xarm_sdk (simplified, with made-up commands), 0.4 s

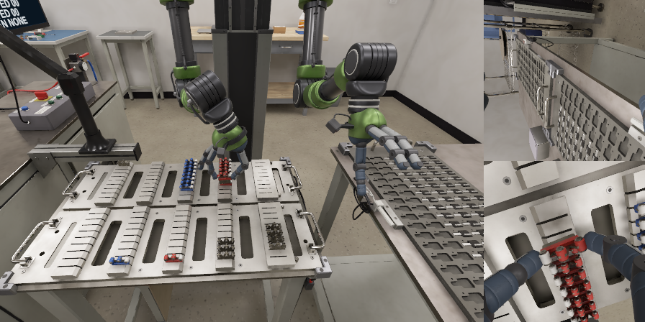R 480 -81 84, 3 -14 -99, -20 -97 13, 59, tips 0 -27 145, 12 25 150, -12 74 147. L 671 221 223, 88 0 -47, -47 0 -88, 126, tips 0 75 145, 12 -74 147, -12 -74 147. Base. Camera 987 -71 512, -79 6 -61, 6 100 2
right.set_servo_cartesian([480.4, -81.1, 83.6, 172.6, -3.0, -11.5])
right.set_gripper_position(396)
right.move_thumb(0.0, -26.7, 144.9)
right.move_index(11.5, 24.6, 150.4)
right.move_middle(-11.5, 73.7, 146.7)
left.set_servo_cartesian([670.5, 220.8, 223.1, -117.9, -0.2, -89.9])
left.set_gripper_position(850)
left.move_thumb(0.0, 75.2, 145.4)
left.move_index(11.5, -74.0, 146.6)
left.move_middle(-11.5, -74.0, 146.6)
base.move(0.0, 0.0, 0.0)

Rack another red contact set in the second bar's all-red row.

right.set_servo_cartesian([478.0, -78.7, 69.8, 173.8, -1.6, -13.9])
right.set_gripper_position(298)
right.move_thumb(0.0, -24.3, 144.3)
right.move_index(11.5, 20.3, 149.6)
right.move_middle(-11.5, 73.6, 146.8)
left.set_servo_cartesian([670.4, 220.6, 223.1, -117.9, -0.2, -89.9])
left.move_index(11.5, -74.1, 146.5)
left.move_middle(-11.5, -74.1, 146.5)
base.move(0.1, 0.0, 0.0)
